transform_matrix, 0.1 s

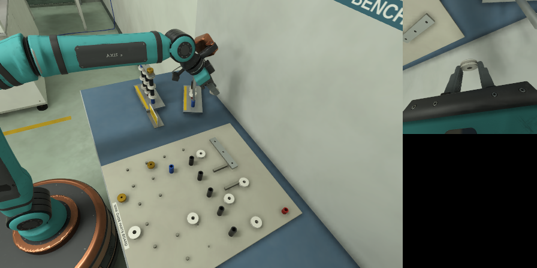R 812 -210 200, 56 -28 -78, 44 90 -1, 33. Base. Camera 304 -654 701, 48 45 -75, 76 -64 10
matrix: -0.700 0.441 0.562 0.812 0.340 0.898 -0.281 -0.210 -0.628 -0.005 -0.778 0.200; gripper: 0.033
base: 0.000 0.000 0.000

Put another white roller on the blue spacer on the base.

matrix: -0.714 0.401 0.573 0.816 0.309 0.916 -0.256 -0.140 -0.628 -0.005 -0.779 0.227; gripper: 0.000
